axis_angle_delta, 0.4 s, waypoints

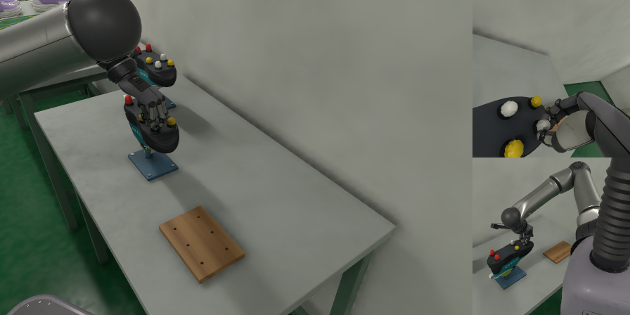R 370 -302 184, 0 1 -100, -5 -100 -1, 9, tips 11 28 104, 21 51 105, 5 48 105, -8 34 52. Base. Camera -194 -743 619, 73 31 -61, 40 -92 2

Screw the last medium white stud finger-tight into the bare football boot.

position: 0.1 -0.1 0.0; rotation: 0.00 0.00 -1.00 61.7; gripper: 0.0; thumb: 0.4 1.8 -0.7; index: -0.2 -0.7 -0.3; middle: -0.1 -0.6 -0.3; ring: 0.0 0.0 -0.3
base: 0.0 0.0 0.0
